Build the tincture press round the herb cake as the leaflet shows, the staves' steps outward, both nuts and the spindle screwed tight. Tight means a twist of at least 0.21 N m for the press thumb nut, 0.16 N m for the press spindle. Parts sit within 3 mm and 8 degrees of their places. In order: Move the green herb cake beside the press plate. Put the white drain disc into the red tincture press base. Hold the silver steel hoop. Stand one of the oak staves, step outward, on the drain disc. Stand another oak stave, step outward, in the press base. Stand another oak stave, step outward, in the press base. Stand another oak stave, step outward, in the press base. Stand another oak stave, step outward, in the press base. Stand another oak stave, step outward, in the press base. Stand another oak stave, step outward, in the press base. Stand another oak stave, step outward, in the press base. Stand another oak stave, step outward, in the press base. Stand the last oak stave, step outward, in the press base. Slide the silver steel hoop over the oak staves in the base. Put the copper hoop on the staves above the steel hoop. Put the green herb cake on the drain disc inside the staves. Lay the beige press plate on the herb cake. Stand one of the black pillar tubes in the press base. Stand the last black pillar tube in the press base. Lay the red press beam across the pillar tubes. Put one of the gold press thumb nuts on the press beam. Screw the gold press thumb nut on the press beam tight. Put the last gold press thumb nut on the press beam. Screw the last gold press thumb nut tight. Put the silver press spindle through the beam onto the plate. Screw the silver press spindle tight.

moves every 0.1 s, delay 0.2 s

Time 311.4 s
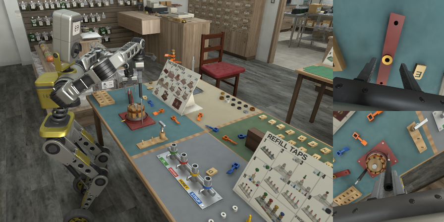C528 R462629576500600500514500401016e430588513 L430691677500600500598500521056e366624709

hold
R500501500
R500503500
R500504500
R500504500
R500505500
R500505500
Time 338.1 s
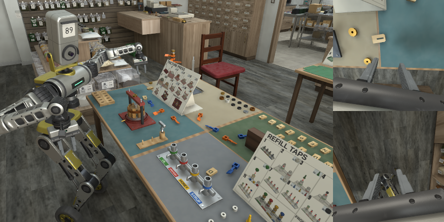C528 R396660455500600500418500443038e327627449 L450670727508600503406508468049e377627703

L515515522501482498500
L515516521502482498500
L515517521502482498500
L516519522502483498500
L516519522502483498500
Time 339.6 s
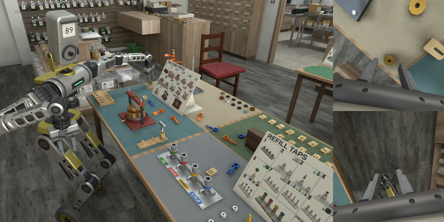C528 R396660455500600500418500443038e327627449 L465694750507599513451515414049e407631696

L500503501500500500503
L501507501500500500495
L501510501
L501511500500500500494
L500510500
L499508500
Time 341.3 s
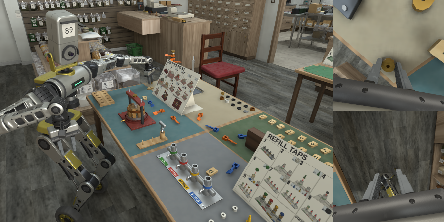C528 R396660455500600500418500443038e327627449 L466701750507599513451515414032e410633695

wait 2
L500497500
L499493500
L498487498
L498482495
L496475492
L494471489
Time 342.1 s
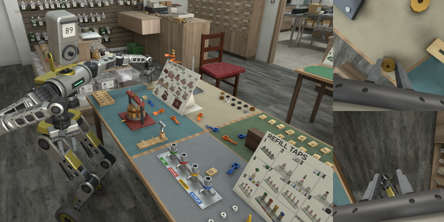C528 R396660455500600500418500443038e327627449 L465697750507599514451515414031e408632696

L494475490
L496484493
L498493496
hold
hold
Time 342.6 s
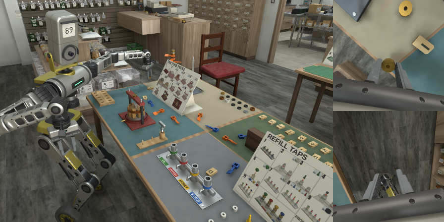C528 R396660455500600500418500443038e327627449 L463686745507599514451516414031e398628700

L501500500
hold
hold
L497494491500502500500
L493487480500504500500
L490480468500506499500e469499508
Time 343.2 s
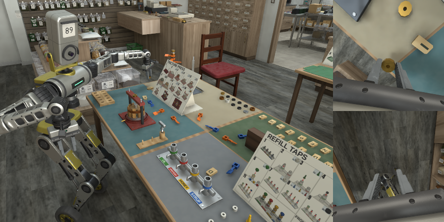C528 R396660455500600500418500443038e327627449 L463686745507599513451515414031e398628700

L488477460500507500500
L486476457500508500500
L485475457499508500500
L484475457499508501500e478501502
L484475457499508501500
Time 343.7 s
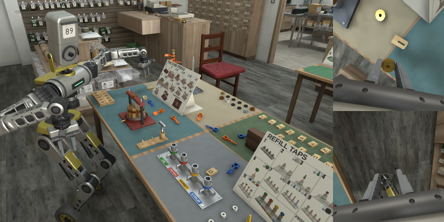C528 R396660455500600500418500443038e327627449 L458676729510599514442517420031e383626703

L487475457499508500500
L490475456499508501500
L495480453499510501500
L499485450500511501500
L500489449500512500500e514503500
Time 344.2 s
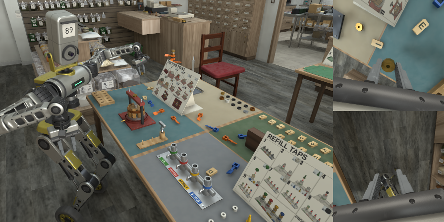C528 R396660455500600500418500443038e327627449 L451663706511599512431516430031e375626703

L501490450499512500500
L501490450499512500500
L502489450499512501500
L501487450499512501500
L500485450499512500500
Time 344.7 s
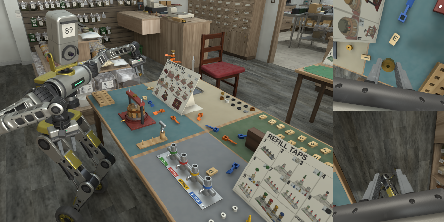C528 R396660455500600500418500443038e327627449 L450656680514599509418516446031e381627703

L499485451500512500500
L498487451500512500500
L499487450500511500500
L500487449499511500500
L502488448499512501500
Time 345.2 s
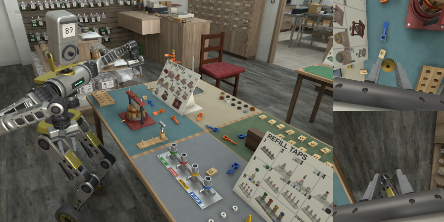C528 R396660455500600499418500443038e327627449 L450649653515599506408516465031e400626699

L504489449500512501500e543489472
L506493450500511500500e536483472
L507497451499511499500e529479472
L508502450499512500500e526477471
L509503450499511500500e522474470
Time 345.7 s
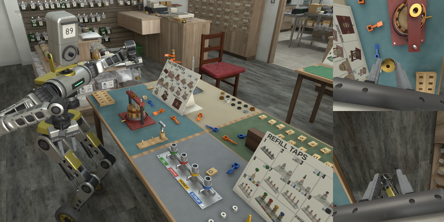C528 R396660455500600500418500443038e327627449 L452643626515599503402515485031e423621686

L509502450500511500500e520473467
L508501450500511499500
L509502449499511499500
L510503449499511500500
L509504454499510500500e516493462
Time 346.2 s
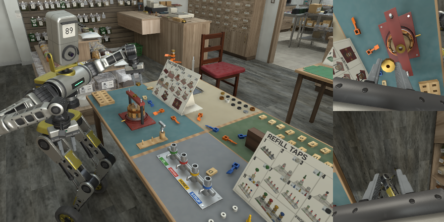C528 R396660455500600500418500443038e327627449 L456644600515599500401515505031e435609668

L508506461499509500500
L507509473499507500500
L505513484500504500500
L503512492
L502509497499501499500
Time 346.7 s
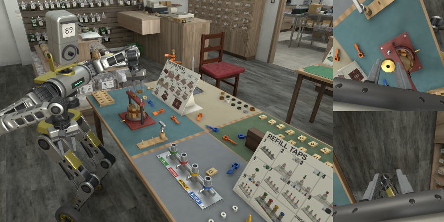C528 R396660455500600500418500443038e327627449 L461647578515599497404515522031e444606650

L501506499
L501504500500500500500
L501502500
hold
hold
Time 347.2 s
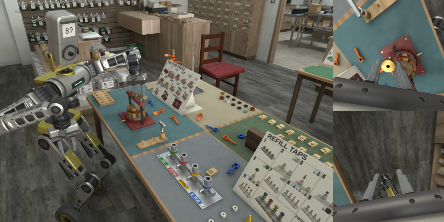C528 R396660455500600500418500443038e327627449 L462651576515599496404516523031e445608648

hold
L500501500
L501503500
L501505500
L500506500
L499505499
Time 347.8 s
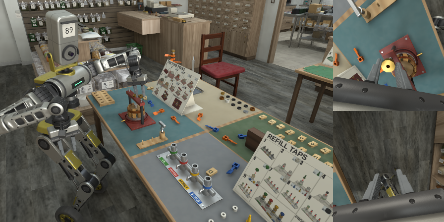C528 R396660455500600500418500443038e327627449 L462652576515599496404516523031e445609648

L500504499
L500503499
L500503500
L500502499
hold
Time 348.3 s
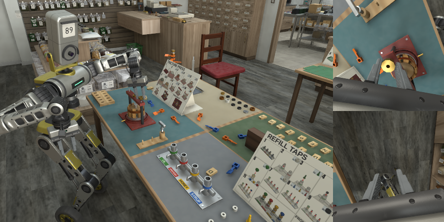C528 R396660455500600500418500443038e327627449 L462655575515599496404516523031e445610648

hold
L501501500
L501502500
L501503500
hold
L500501499
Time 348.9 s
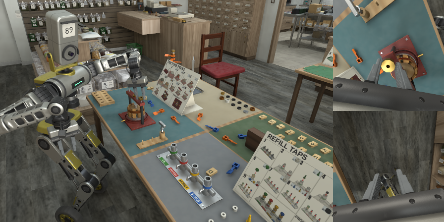C528 R396660455500600500418500443038e327627449 L462656575515599497404515523031e445610648

hold
hold
L501501500
L501502500
hold
L500502500
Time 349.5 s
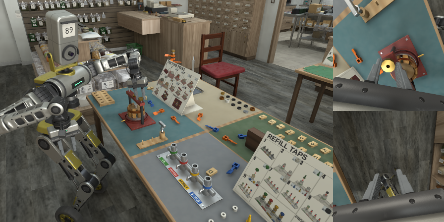C528 R396660455500600500418500443038e327627449 L462656575515599497404516523031e445611648

hold
hold
hold
L500501500
hold
L500502500
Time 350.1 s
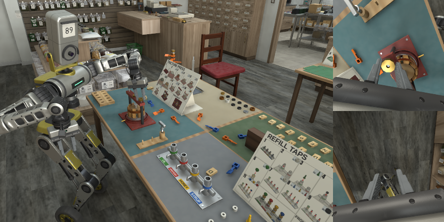C528 R396660455500600500418500443038e327627449 L462657575515599496404516523031e445611648

hold
L501501500
hold
hold
L501500500
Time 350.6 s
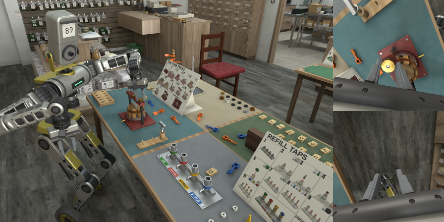C528 R396660455500600500418500443038e327627449 L462658575515599496404515523032e445611648

L501501500
L501502500
L501503500
hold
hold
L501502500500500500514
L501500500500500500509
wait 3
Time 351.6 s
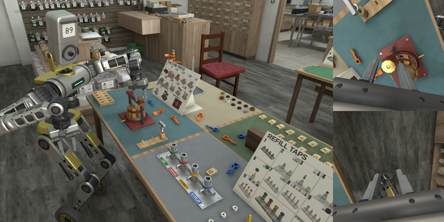C528 R396660455500600500418500443038e327627449 L462658575515599496404515523040e446612649

hold
L500500500500500501500
L500501500501500503500
L500501500501500505500
L500501501502500507500
L500501502502500507500
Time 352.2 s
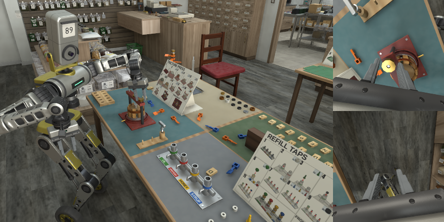C528 R396660455500600500418500443038e327627449 L462658575513599497404513523040e446612648

L500501501502500506500
L500501501501500505500
L500501500501500504500
hold
hold
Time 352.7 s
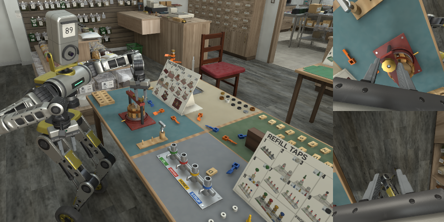C528 R396660455500600500418500443038e327627449 L462659576502600500403502524040e446613646

hold
L500500500500500500496
hold
hold
L499500500
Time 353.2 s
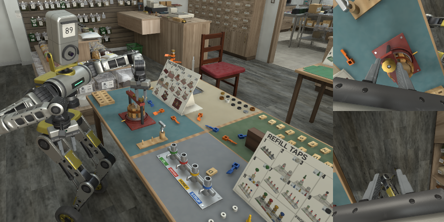C528 R396660455500600500418500443038e327627449 L462659576500600500403500524036e447613646

hold
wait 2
L500500500500500500496
hold
L500500500500500500496
hold
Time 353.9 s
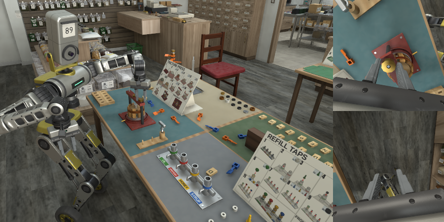C528 R396660455500600500418500443038e327627449 L462659576500600500403500524032e447613646

L500500500500500500496
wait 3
L500500500500511500500
L500500500500523500500
L500500500500536500500
L500500500500544500500
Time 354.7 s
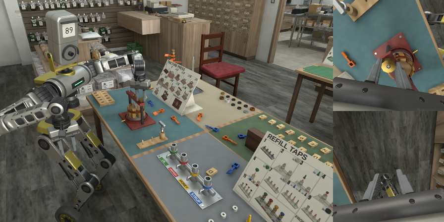C528 R396660455500600500418500443038e327627449 L462659576500600500406500534031e447613646

L500500500500548500500
L500500500500549500500
L500500500500549500500
L500501500500549500500
L500501500500549500500
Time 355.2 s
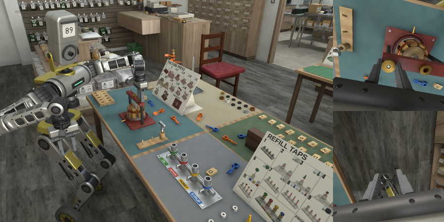C528 R396660455500600500418500443038e327627449 L462659576500600500460500592031e447615645

L500501500500549500500e500501500
L500501500500549500500
L500500500500549500500
L500501500500549500500
L500501500500548500500
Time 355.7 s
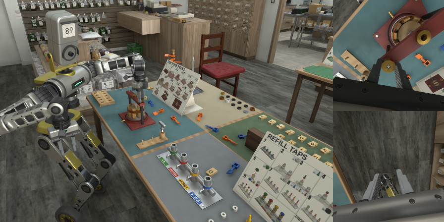C528 R396660455500600500418500443038e327627449 L462659576500600500547500588031e447617645

L500501500500538500500
L500501500500527500500
L500501500500514500500
hold
hold
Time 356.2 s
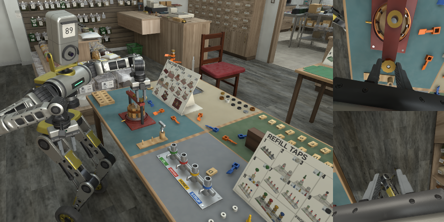C528 R396660455500600500418500443038e327627449 L462659576500600500592500539031e448619645

L500501500500512500500
L500501500500526500500
L500501501500539500500
L499501501501548500500
L500501501501553500500
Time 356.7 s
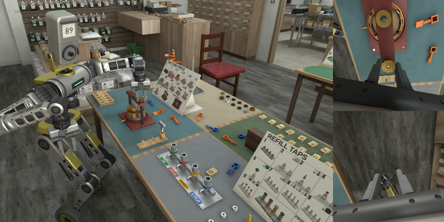C528 R396660455500600500418500443038e327627449 L462659576500600500599500514031e448619645

L500501500500554500500
L500501500500554501500e500498500
L500501500500554501500e498490502
L500501500500553500500
L500501500500553500500
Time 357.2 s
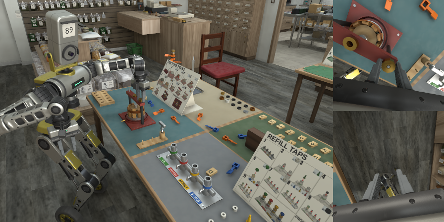C528 R396660455500600500418500443038e327627449 L462659576500600500568500427031e448620645

L500501500500554500500
L500501500500554500500
L500501500500554500500
L500501500500554500500e500501501
L500501500500554500500
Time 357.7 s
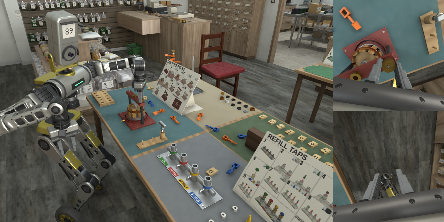C528 R396660455500600500418500443038e327627449 L462659576500600500477500403031e448620645

L500501500500552500500
L500501500500542500500
L500501499500529500500
L500501499500515500500
hold
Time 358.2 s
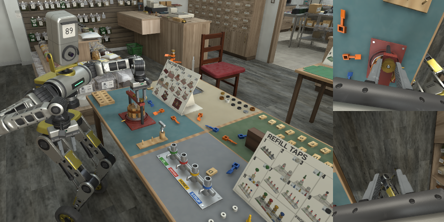C528 R396660455500600500418500443038e327627449 L462659576500600500411500454031e448621645

L500501499500501500500
hold
hold
L500501499500499500514
L500501499500499500510
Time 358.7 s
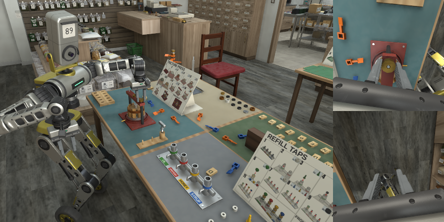C528 R396660455500600500418500443038e327627449 L462659576500600500407500463031e448622644

hold
hold
L500500500500498500500
L500500500500489500500
L500500500500477500500
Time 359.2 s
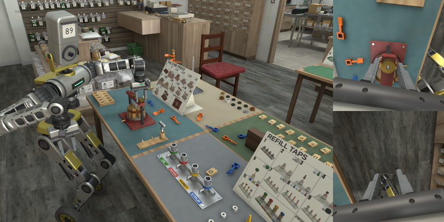C528 R396660455500600500418500443038e327627449 L462659576500600500408500462041e448622644

L501499500500463500500
L501499500500453500500
L500500501500449500500
L499500501500449500500e499494503
L499500501500449500500
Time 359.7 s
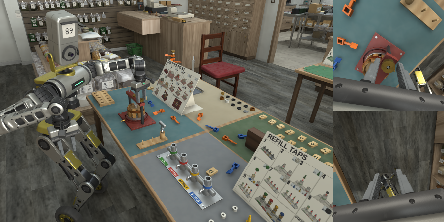C528 R396660455500600500418500443038e327627449 L462659576500600500445500417041e448621644

L500500501500449500500
L500501500500448500500
L500500500500448500500
L500499500500449500500
L501500500500449500500
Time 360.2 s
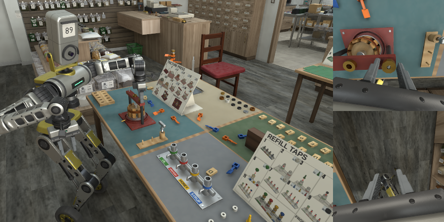C528 R396660455500600500418500443038e327627449 L462659576500600500535500406041e448619645

L500500500500448500500e499494501
L500500500500448500500
L500499500500449500500
L500500500500449500500
L500500500500448500500
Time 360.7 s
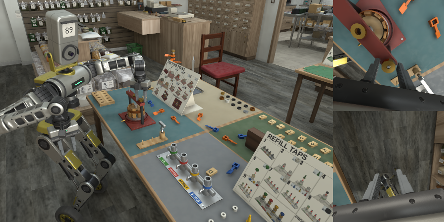C528 R396660455500600500418500443038e327626449 L462659576500600500596500473041e447617645

L500500500500448500500
L500500500500449500500
L500500500500449500500e498493500
L500500500500449500500
L500500500500448500500
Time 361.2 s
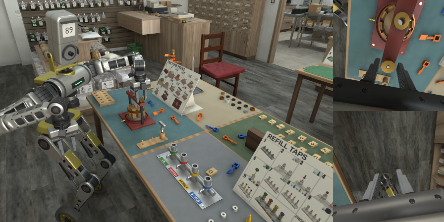C528 R396660455500600500418500443038e327626449 L462659576500600500578500562041e447616646

L500500500501448500500
L499500500500449500500
L499500499500449500500
L500500500500449500500
L500500500500448500500
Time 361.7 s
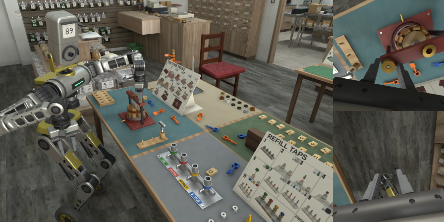C528 R396660455500600500418500443038e327627449 L462659576500600500496500600041e446613646

L500500500500448500500e498492500
L500500500500449500500
L500499499500451500500
L501500500500460500500
L501500500500472500500
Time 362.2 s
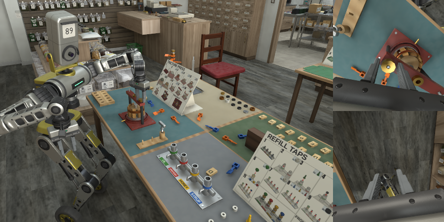C528 R396660455500600500418500443038e327627449 L462659576500600500417500556041e446610646

L500500500500485500500
L500500500
hold
hold
hold
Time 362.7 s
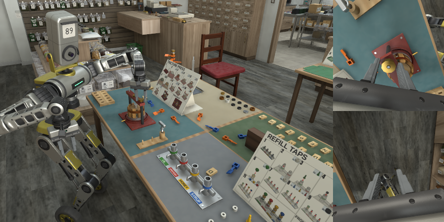C528 R396660455500600500418500443038e327627449 L462659576500600500403500523041e445608646

L500500500500500500496
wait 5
L500500500500500500496
hold
L500500500500500500496
hold
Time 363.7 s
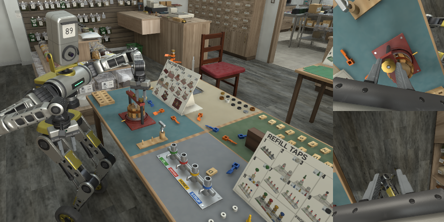C528 R396660455500600500418500443038e327627449 L462659576500600500403500524032e445609646

hold
hold
L500500500500506500496
L500500500500517500500
L501500500500531500500
L501500500500542500500
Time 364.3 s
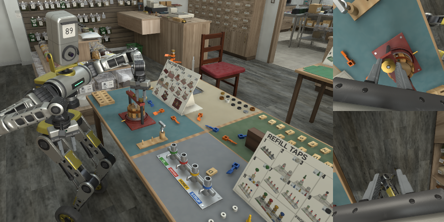C528 R396660455500600500418500443038e327627449 L462659576500600500405500530031e445609646

L501500500500549500500
L500500500500551500500
L500500500500551500500e501502500
L500501500500551500500
L500501500500552500500
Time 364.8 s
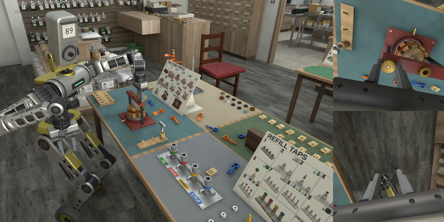C528 R396660455500600500418500443038e327627449 L462659576500600500456500590031e446612646

L500501500500552500500
L500502500500552500500
L500502500500551500500
L500501500500551500500
L500501500500552500500
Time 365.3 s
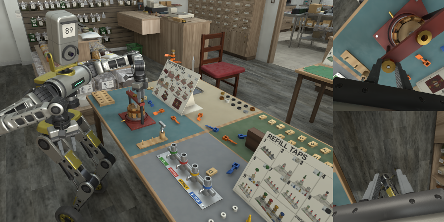C528 R396660455500600500418500443038e327627449 L462659576500600500547500588031e447614646

L500501500500552500500
L500501500500552500500e500501499
L500501500500552500500
L500501500500551500500
L500501500500551500500
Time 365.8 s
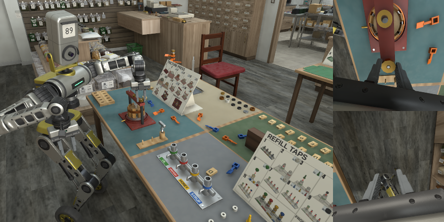C528 R396660455500600500418500443038e327627449 L462659576500600500599500514031e447616645

L500501500500552500500
L500501500500552500500
L500501500500551500500
L500501500500551500500
L500501500500552500500e500501500
